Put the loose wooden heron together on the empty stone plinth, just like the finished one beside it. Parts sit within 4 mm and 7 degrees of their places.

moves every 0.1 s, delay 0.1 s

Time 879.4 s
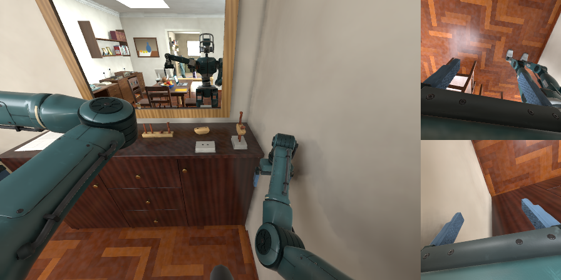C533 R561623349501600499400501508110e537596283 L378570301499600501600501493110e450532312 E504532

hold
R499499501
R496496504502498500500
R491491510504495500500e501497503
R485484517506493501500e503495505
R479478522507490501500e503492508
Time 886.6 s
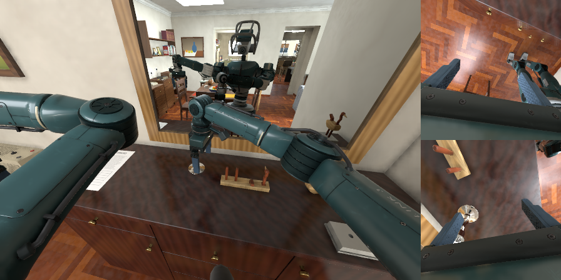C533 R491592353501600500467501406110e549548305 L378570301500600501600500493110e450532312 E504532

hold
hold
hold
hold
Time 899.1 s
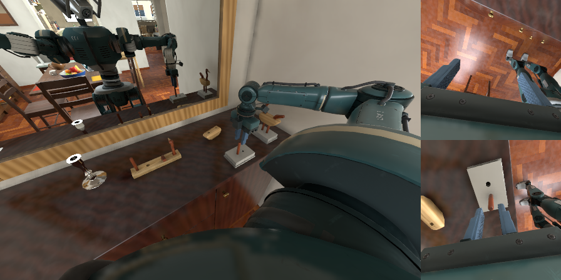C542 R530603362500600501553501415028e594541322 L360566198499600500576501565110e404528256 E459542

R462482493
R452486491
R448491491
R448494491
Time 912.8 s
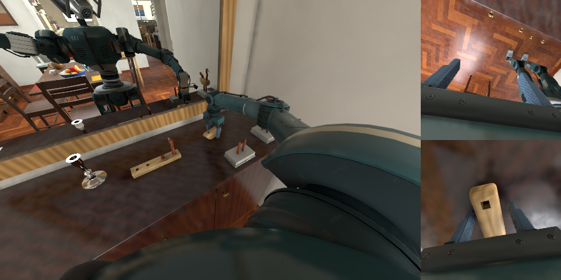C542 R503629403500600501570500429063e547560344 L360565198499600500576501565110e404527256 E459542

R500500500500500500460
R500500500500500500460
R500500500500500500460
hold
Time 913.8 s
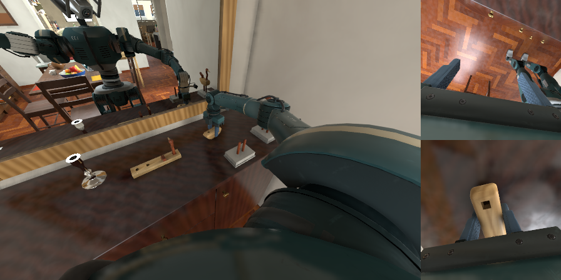C542 R503627403500600501570500428038e548559344 L360565198499600500576501565110e404527256 E459542

R505457494500502500500e518479501
R511451488500504500500
R516453482499505500500
R524459474499505500500
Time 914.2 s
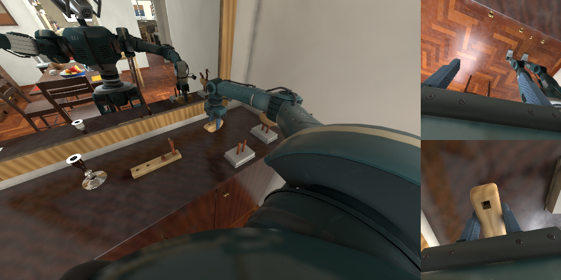C542 R506612400500600501567501426038e555553344 L360566198499600500576501565110e404528256 E459542

R530467467499505500500
R533476462499506500500
R533485459499506500500
R533492458499505500500
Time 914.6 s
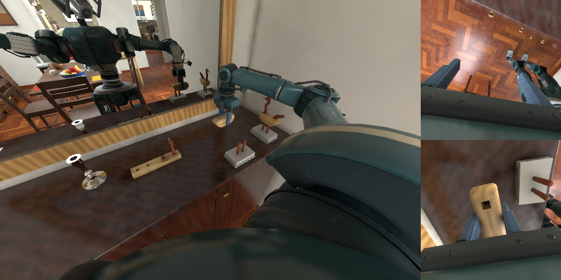C542 R519596384500600501560501420038e579546334 L360566198499600500576501565110e404528256 E459542

R534497459499505500500
R531505464499504500500
R525513469499503500500
R514515482
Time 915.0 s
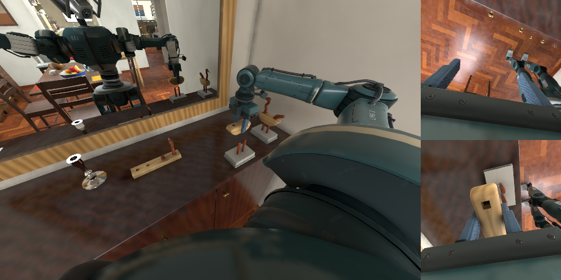C542 R532595369500600501555501416038e592542324 L360566198499600500576501565110e404528256 E459542

R505513494
R501509500
R500504501
R500501500
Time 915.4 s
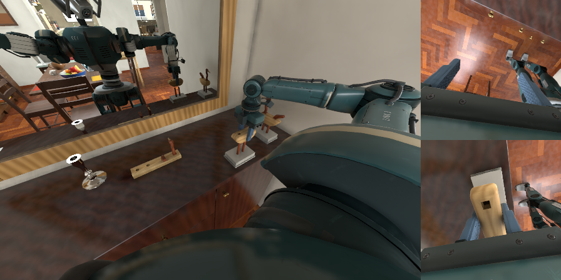C542 R535601364500600501554500416038e596540320 L360566198499600500576501565110e404528256 E459542

hold
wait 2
R499501500
R498503500
R498504500
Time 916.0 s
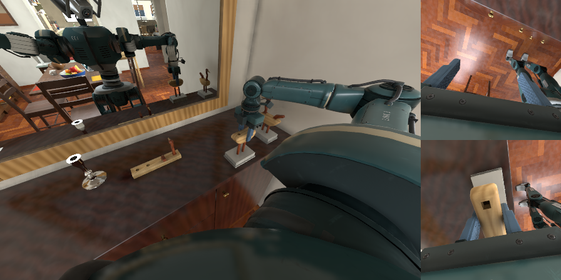C542 R535602364500600501554500416038e596540320 L360566198499600500576501565110e404528256 E459542

R499505500
R499505500
R500505499
R500505499
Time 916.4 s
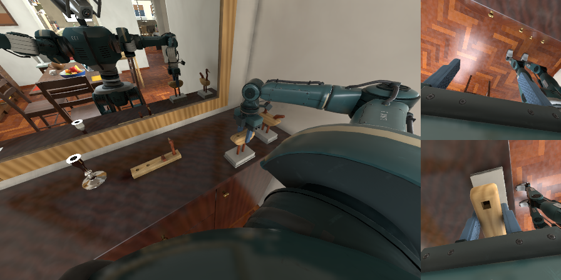C542 R535604364500600501554500416038e595541321 L360566198499600500576501565110e404528256 E459542

R500505500
R500506500
R500506500
R500505499
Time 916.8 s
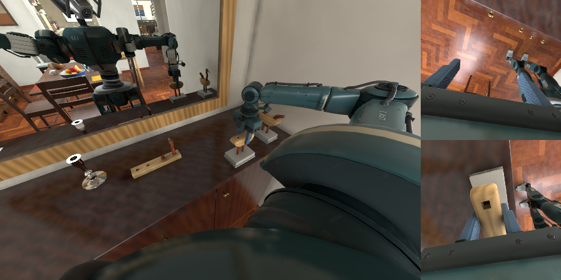C542 R535606364500600501554500416038e595541321 L360566198499600500576501565110e404528256 E459542

R500503500
hold
R500503500
hold
hold
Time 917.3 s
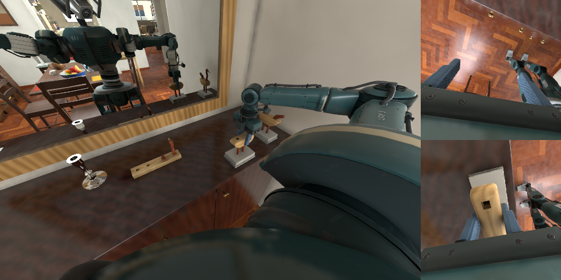C542 R535607364500600501554501416038e595541321 L360566198499600500576501565110e404528256 E459542

R500500500 L500497501
hold
R500500501
hold
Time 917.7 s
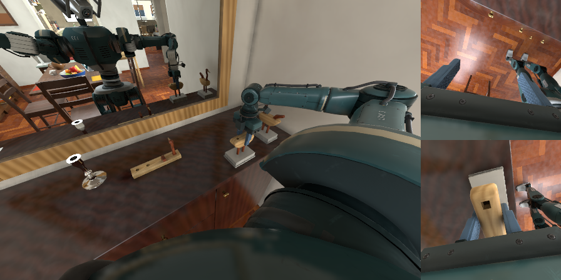C542 R535607364500600501554500416038e595541321 L360565198499600500576501565110e404527256 E459542

R500500500500500500514
hold
hold
hold
hold
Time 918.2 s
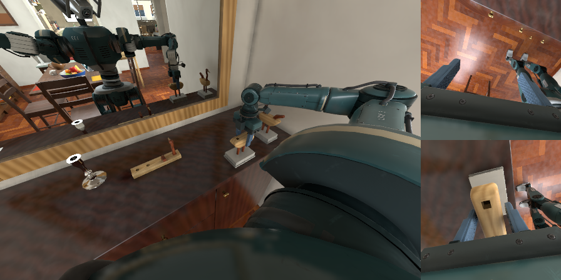C542 R535607364500600501554500416052e595541321 L360565198499600500576501565110e404527256 E459542

R500495500
R500489500
R500483500
R500478500
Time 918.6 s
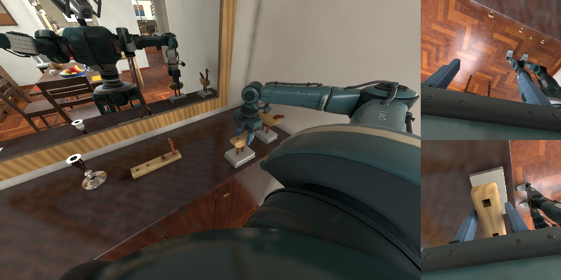C542 R535605364500600501554500416052e595541321 L360565198499600500576501565110e404527256 E459542

R496478501500498500500
R490482501500494500500
R481487500500488500500
R472491499500484500500
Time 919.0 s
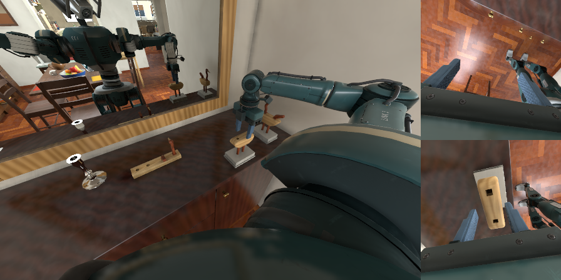C542 R533596364500600501557501418052e595541322 L360565198499600500576501565110e404527256 E459542

R467493499500482500500
R465494500500482500500
R465496500500482500500
R465497500500481500500
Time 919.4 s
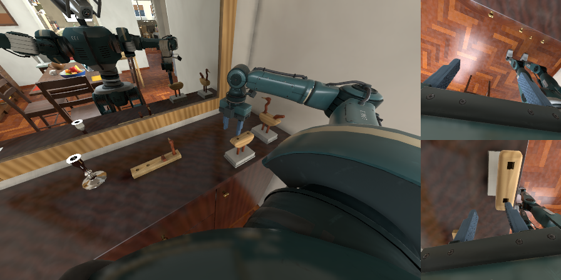C542 R519592364500600501577501436052e586545330 L360565198499600500576501565110e404527256 E459542

R465498500500482500500
R464499500500482500500
R464500500500481500500
R465500499500482500500e470502512
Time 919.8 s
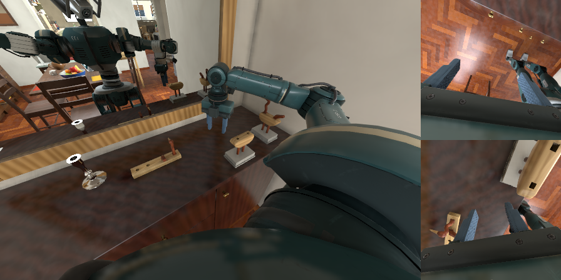C542 R503591364500600501592500460052e572549338 L360565198499600500576501565110e404527256 E459542

R467501500500482500500
R467502501500482501500
R467503500500482501500
R466502500501482500500
